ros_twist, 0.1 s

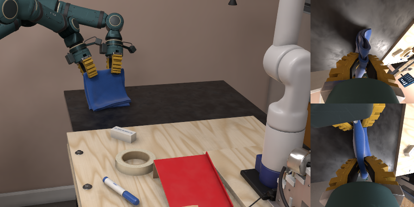R 569 181 97, 37 -34 -87, 22 -87 44, 9. L 662 202 98, -11 -47 -88, 21 -87 44, 9. Camera 366 -1428 629, 26 89 -37, 96 -27 3

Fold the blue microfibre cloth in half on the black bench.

right_twist: {linear: {x: -0.014, y: 0.047, z: -0.027}, angular: {x: -0.04, y: -0.02, z: -0.01}}
right_gripper: {position: 0.008}
left_twist: {linear: {x: -0.008, y: 0.043, z: -0.022}, angular: {x: -0.04, y: -0.02, z: 0.00}}
left_gripper: {position: 0.008}
